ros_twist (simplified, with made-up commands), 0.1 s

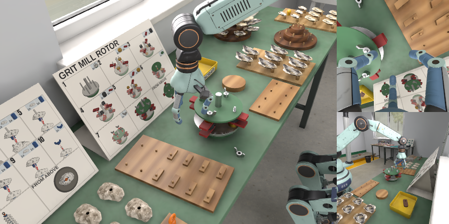R 505 304 855, 0 1 -100, 91 42 0, 80, tips 0 -47 147, 42 25 147, -42 25 146. Base. Camera 200 930 1441, 39 -66 -65, -88 -47 -6

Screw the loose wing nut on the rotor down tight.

twist: {linear: {x: -0.005, y: 0.009, z: 0.092}, angular: {x: 0.00, y: 0.00, z: 0.00}}
gripper: {position: 0.079}
thumb: {thumb_x: 0.000, thumb_y: 0.000, thumb_z: 0.000}
index: {index_x: 0.000, index_y: 0.000, index_z: 0.000}
middle: {middle_x: 0.000, middle_y: 0.000, middle_z: 0.000}
cmd_vel: {linear: {x: 0.000, y: 0.000}, angular: {z: 0.00}}
